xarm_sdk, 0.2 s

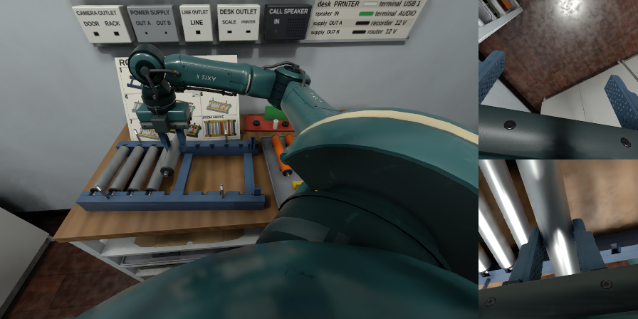R 457 -230 128, -2 1 -100, -75 -66 1, 31. L 433 341 255, 0 0 -100, 0 100 0, 110. Base. Head -50 45. Camera 82 -61 454, 46 -54 -71, -76 -65 0
right.set_servo_cartesian([456.8, -230.3, 128.1, 179.6, 0.9, -49.0])
right.set_gripper_position(242)
left.set_servo_cartesian([433.1, 341.3, 255.2, -179.9, 0.0, 179.9])
left.set_gripper_position(850)
base.move(0.0, 0.0, 0.0)
head.move(-49.5, 45.4)

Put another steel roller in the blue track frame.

right.set_servo_cartesian([468.9, -217.0, 106.1, 180.1, 4.4, -49.0])
right.set_gripper_position(149)
left.set_servo_cartesian([432.9, 340.3, 256.7, -179.9, 0.1, 179.9])
base.move(-0.1, 0.0, 0.0)
head.move(-49.4, 45.3)
